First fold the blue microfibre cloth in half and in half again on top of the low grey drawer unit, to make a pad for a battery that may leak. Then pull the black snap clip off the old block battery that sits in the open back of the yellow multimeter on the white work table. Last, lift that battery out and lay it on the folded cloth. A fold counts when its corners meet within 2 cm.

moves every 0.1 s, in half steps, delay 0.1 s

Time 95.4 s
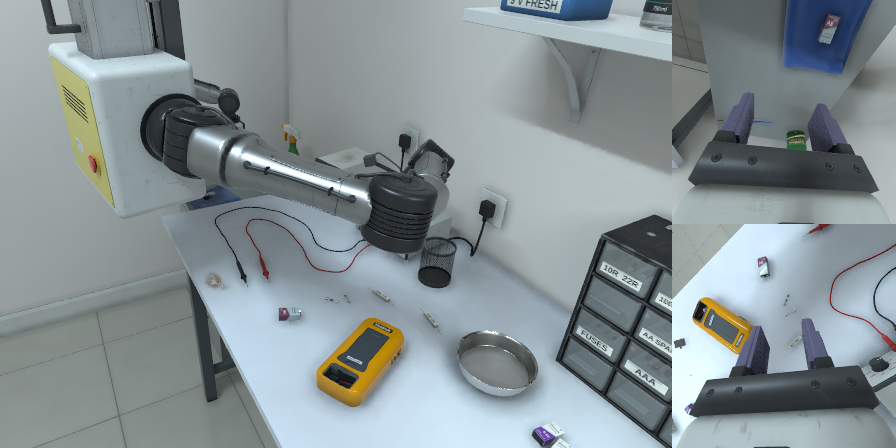C530 R527628475438577484490513599042e529581407 L416659653500600500442500581068e344582628

hold
hold
hold
hold
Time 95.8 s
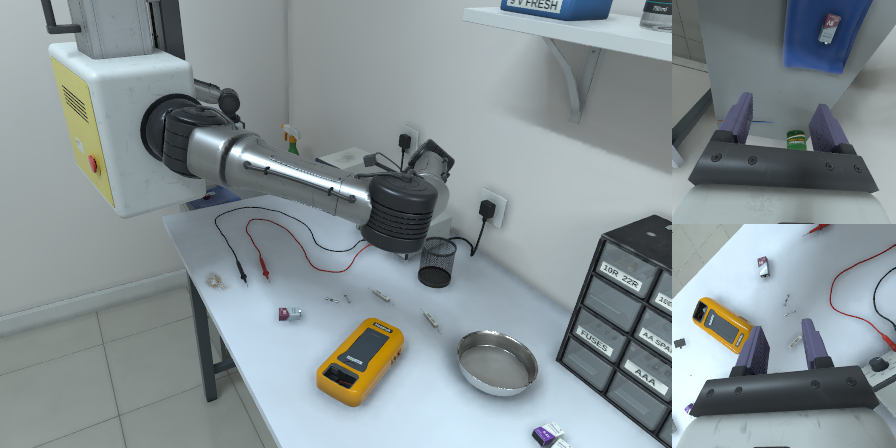C530 R527628475438577484490513599042e529581407 L416659653500600500442500581071e344582628

hold
hold
hold
hold
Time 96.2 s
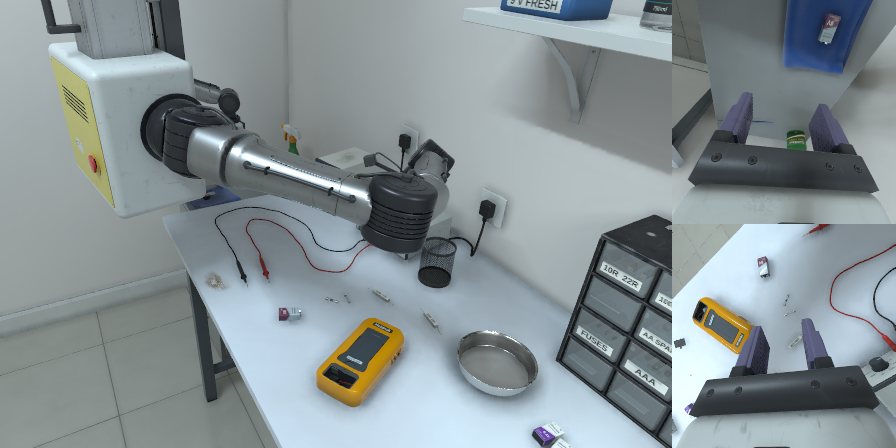C530 R527628475438577484490513599042e529581407 L416659653500600500442500581071e344582628

hold
